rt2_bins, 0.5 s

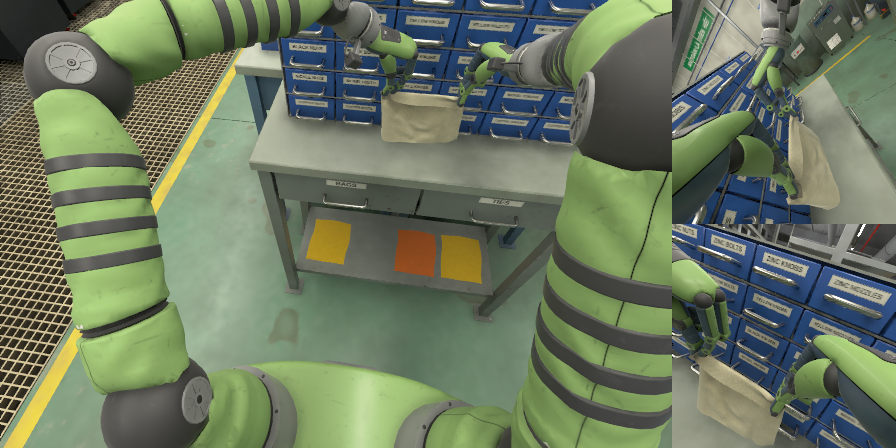R 722 -163 1036, 25 28 -93, 94 18 30, 0, tips 16 29 147, 15 43 145, 7 36 66. L 718 -15 1041, 30 -10 -95, -25 95 -18, 1, tips 14 -22 147, 17 -38 143, 6 -39 70. Camera 45 11 1475, 56 9 -82, 15 -99 0

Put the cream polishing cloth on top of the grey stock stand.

0 121 121 91 125 130 126 255 128 128 128 128 128 128 128 128 128 119 122 92 131 129 128 255 128 128 128 128 128 128 128 128 128
